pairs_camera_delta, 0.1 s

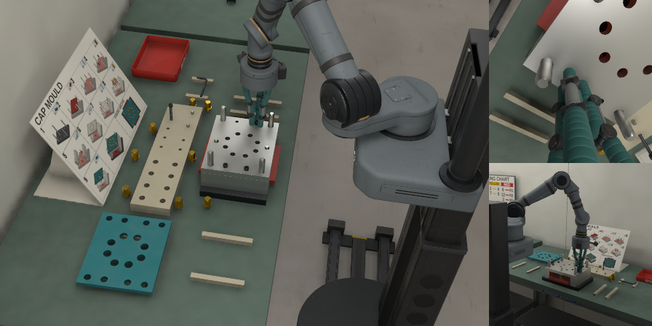R 35 -119 1851, -2 72 69, -29 66 -69, 12. Base. Camera 1304, 4 -72 -70

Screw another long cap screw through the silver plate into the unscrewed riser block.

position x=-1 y=-1 z=+0 rotation rx=-0.4 ry=+14.5 rz=+14.5 grip=-1 | base forward=+0 left=+0 turn_left=+0.0
